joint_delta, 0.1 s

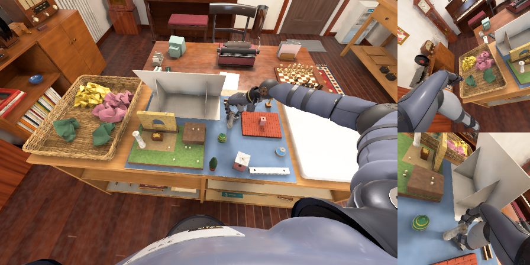R joints 61 55 -82 83 90 -37 -23, 583 -278 115, 0 0 -100, 73 69 0, 16, tips 15 31 124, 23 63 125, 6 61 125, -10 40 60, -21 39 55. L joints 6 74 39 117 81 -102 17, 398 463 464, 0 0 -100, -100 0 0, 96, tips 15 12 123, 21 -106 124, 4 -106 125, -13 -107 122, -28 -104 102. Torso joints 826. Base. Head -11 56. Camera 120 -14 705, 55 -11 -83, -20 -98 0

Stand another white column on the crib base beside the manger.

R500500500501500500500485t501511497i499495499m500496498r500501498l500501498 B500500500
